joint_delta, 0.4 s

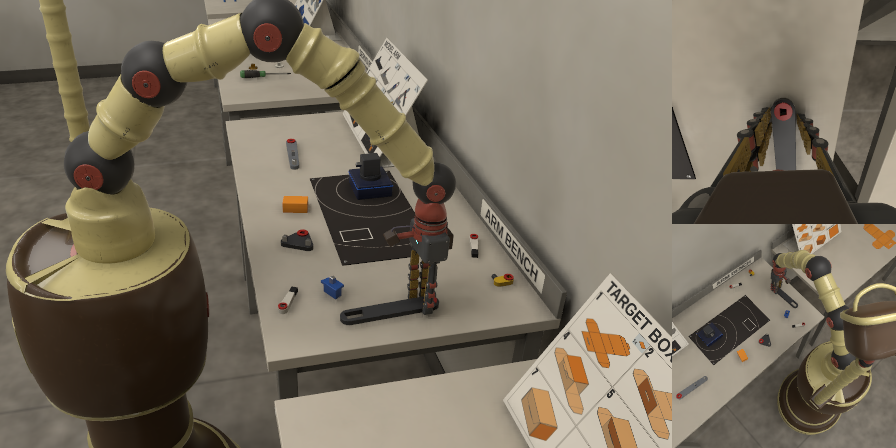R joints 14 36 22 82 0 40 -17, 658 -160 23, -1 0 -100, 6 -100 0, 42. Torso joints 220. Base. Camera 249 -1201 901, 17 83 -53, 98 -21 0

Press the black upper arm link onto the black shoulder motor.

R498496502504495494505459 B500500500
